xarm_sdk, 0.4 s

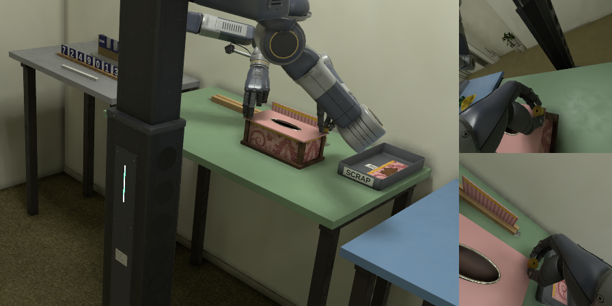R 509 -106 111, -1 1 -100, 100 0 -1, 18, tips 15 30 124, 24 64 125, 6 63 125, -10 43 56, -22 42 51. L 405 112 112, -1 -1 -100, 80 60 -1, 18, tips 15 -29 124, 24 -62 126, 6 -62 125, -10 -42 56, -22 -42 51. Base. Camera -1059 -1070 764, 70 60 -39, 68 -73 10
right.set_servo_cartesian([508.9, -106.1, 110.6, -179.6, -0.4, 89.9])
right.set_gripper_position(163)
right.move_thumb(14.8, 30.0, 124.2)
right.move_index(23.6, 63.8, 124.9)
right.move_middle(6.0, 63.1, 125.1)
right.move_ring(-10.0, 42.6, 55.8)
right.move_little(-21.9, 41.5, 50.9)
left.set_servo_cartesian([404.5, 112.2, 111.5, -179.4, 0.1, 127.0])
left.set_gripper_position(160)
left.move_thumb(15.0, -29.2, 123.9)
left.move_index(23.8, -62.2, 125.6)
left.move_middle(5.6, -62.5, 124.8)
left.move_ring(-10.1, -42.1, 56.1)
left.move_little(-22.0, -42.1, 50.9)
base.move(0.0, 0.0, 0.0)

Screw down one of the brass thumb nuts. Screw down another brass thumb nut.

right.set_servo_cartesian([509.9, -106.9, 111.2, -179.5, -0.2, 108.0])
right.set_gripper_position(236)
right.move_thumb(14.8, 25.5, 124.8)
right.move_index(23.8, 68.5, 125.2)
right.move_middle(6.0, 67.9, 125.4)
right.move_ring(-10.0, 41.6, 55.8)
right.move_little(-21.2, 40.7, 51.7)
left.set_servo_cartesian([404.3, 112.2, 111.2, -179.6, -0.1, 145.3])
left.set_gripper_position(226)
left.move_thumb(15.3, -25.1, 124.3)
left.move_index(24.0, -66.2, 125.9)
left.move_middle(5.6, -67.4, 125.2)
left.move_ring(-10.5, -41.6, 56.7)
left.move_little(-22.0, -41.0, 52.0)
base.move(0.1, 0.1, 0.0)
